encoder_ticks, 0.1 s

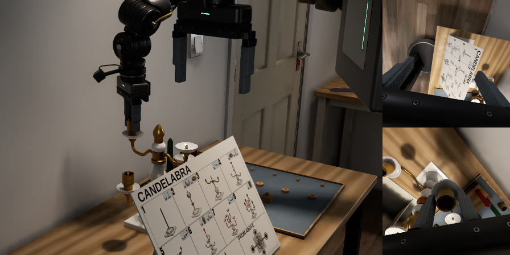R joints 97 13 -127 67 -60 20 -64, 633 -208 1065, 0 0 -100, 51 -86 0, 39. L joints 138 42 -121 126 -73 30 -130, 419 295 1308, 0 0 -100, 87 -50 0, 110. Torso joints 929. Camera 399 1166 1507, 5 -95 -31, -100 -7 3
3157,2199,609,2809,1364,2272,1317,39,3623,2524,671,3487,1221,2391,565,110,929

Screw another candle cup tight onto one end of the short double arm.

3163,2197,590,2815,1382,2280,993,39,3623,2524,671,3487,1222,2390,565,110,930
